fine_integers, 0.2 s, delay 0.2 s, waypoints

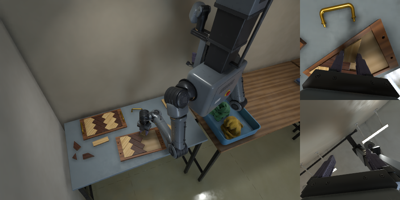R 267 -229 557, 17 13 98, -8 99 -12, 94. L 243 286 55, 0 -1 -100, -93 -36 0, 38. Camera -336 798 1305, 48 -46 -75, -66 -75 4
26729,-22916,55730,-1299,1735,705,9400,24261,28562,5495,25858,-17761,56,3827

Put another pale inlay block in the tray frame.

26672,-22945,55725,-1293,1737,665,9400,24202,29839,5197,25958,-17738,38,3540
